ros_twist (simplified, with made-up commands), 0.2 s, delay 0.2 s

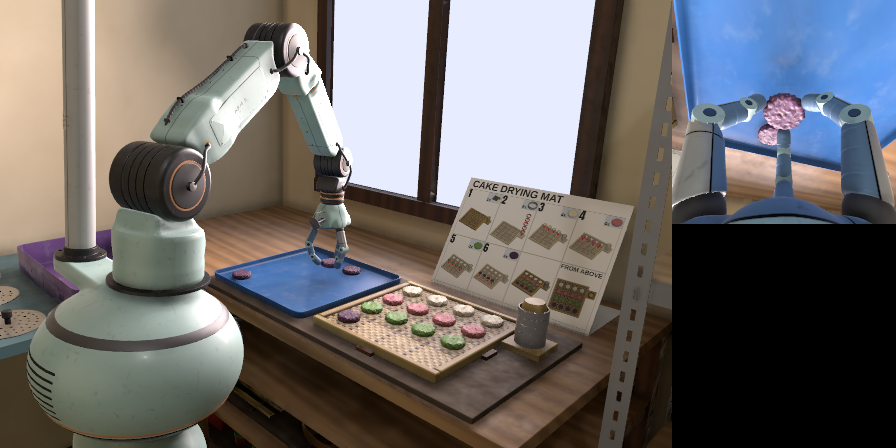R 518 158 872, 0 0 -100, 17 99 0, 46, tips 0 -31 146, 27 15 146, -27 15 146. Base. Camera -440 -858 1349, 67 70 -26, 73 -69 2

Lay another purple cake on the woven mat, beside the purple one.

twist: {linear: {x: -0.103, y: -0.201, z: 0.008}, angular: {x: 0.00, y: 0.00, z: 0.00}}
gripper: {position: 0.031}
thumb: {thumb_x: 0.000, thumb_y: 0.000, thumb_z: 0.000}
index: {index_x: 0.000, index_y: 0.000, index_z: 0.000}
middle: {middle_x: 0.000, middle_y: 0.000, middle_z: 0.000}
cmd_vel: {linear: {x: 0.000, y: 0.000}, angular: {z: 0.00}}
